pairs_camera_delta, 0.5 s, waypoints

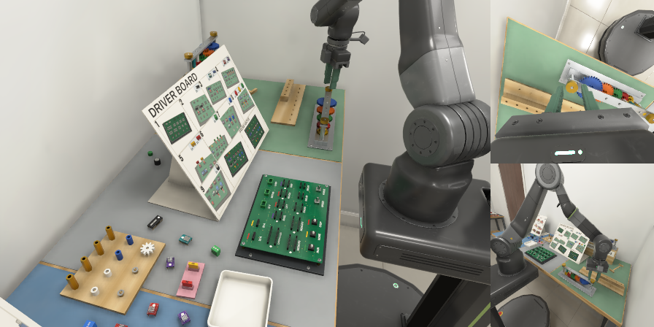R 293 -278 1109, -1 78 62, 24 60 -76, 35. Camera 1372, 1 -79 -62

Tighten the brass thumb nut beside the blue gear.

position x=-15 y=-30 z=-100 rotation rx=-0.1 ry=+14.0 rz=+11.0 grip=+40
